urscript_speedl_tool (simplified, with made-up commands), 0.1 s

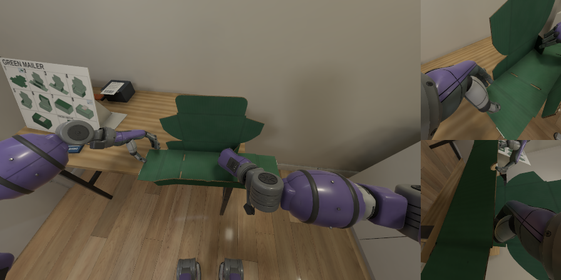R 82 465 277, 26 70 67, -88 -11 46, 0, tips 11 45 122, 16 56 127, 7 45 63, -10 43 56. L -231 456 294, 35 92 -19, -48 0 -88, 53, tips 15 -13 125, 21 -81 125, 4 -81 125, -12 -81 122. Base. Head 0 52. Camera 1306, 0 79 62, 100 0 0

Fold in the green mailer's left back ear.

right: speedl(in_tool([0.000, 0.000, 0.000, 0.00, 0.00, 0.00]), a=5)
right: rq_move(255)
right: set_thumb([0.000, 0.000, 0.000])
right: set_index([0.000, 0.000, 0.000])
right: set_middle([0.000, 0.000, 0.000])
right: set_ring([0.000, 0.000, 0.000])
left: speedl(in_tool([0.012, -0.076, 0.007, 0.21, 0.11, -0.39]), a=5)
left: rq_move(113)
left: set_thumb([0.000, 0.000, 0.000])
left: set_index([0.000, 0.000, 0.000])
left: set_middle([0.000, 0.000, 0.000])
left: set_ring([0.000, 0.000, 0.000])
set_base([0.000, 0.000, 0.00])
set_head([0.00, 0.00])
